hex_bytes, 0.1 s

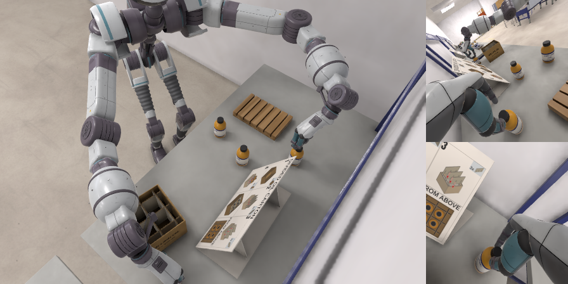R -133 1099 227, -1 100 0, 80 1 -60, 11, tips 22 35 153, 23 79 155, 9 54 82. L 375 1059 737, 0 100 1, 81 0 58, 25, tips 21 -27 153, 22 -90 155, 8 -55 93. Base. Camera 1213, 1 82 57, 100 -1 0

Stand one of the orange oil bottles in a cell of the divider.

80B7F8773800800800FFF800800800800800800800800800800800800800800800C8E800800800800800800800800800800800800
